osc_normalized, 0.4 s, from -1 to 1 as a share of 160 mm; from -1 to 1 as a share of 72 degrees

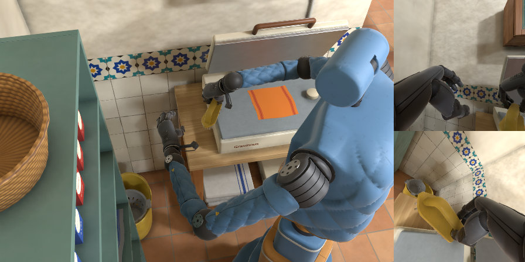R 564 -165 173, 3 -38 -92, 95 30 -9, 19, tips 17 28 123, 25 63 125, 6 65 124, -14 58 120. L 591 64 238, 26 -82 -51, -83 9 -56, 48, tips 17 -15 123, 26 -79 125, 6 -79 124, -15 -79 121. Camera -81 843 1431, 38 -51 -77, -82 -58 -1

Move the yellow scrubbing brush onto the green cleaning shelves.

[0.189, 0.331, 0.087, 0.004, -0.002, -0.228, 0.91, 0.000, 0.000, 0.000, 0.000, 0.000, 0.000, 0.000, 0.000, 0.000, 0.000, 0.000, 0.000, 0.000, 0.005, 0.000, 0.000, 0.000, 0.000, 0.00, 0.000, 0.000, 0.000, 0.000, 0.000, 0.000, 0.000, 0.000, 0.000, 0.000, 0.000, 0.000]
